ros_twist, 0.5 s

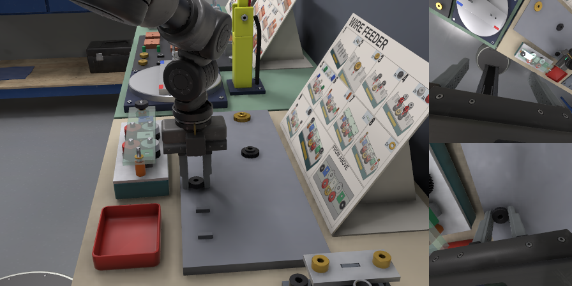R 439 -403 30, 1 1 -100, 96 -28 0, 28. L 457 -10 447, 0 0 -100, 0 -100 0, 110. Camera 196 -1110 504, 33 82 -47, 93 -38 -2

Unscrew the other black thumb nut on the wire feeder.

right_twist: {linear: {x: 0.001, y: -0.001, z: 0.000}, angular: {x: 0.00, y: 0.00, z: 0.00}}
right_gripper: {position: 0.042}
left_twist: {linear: {x: 0.000, y: 0.000, z: 0.000}, angular: {x: 0.00, y: 0.00, z: 0.00}}
left_gripper: {position: 0.110}
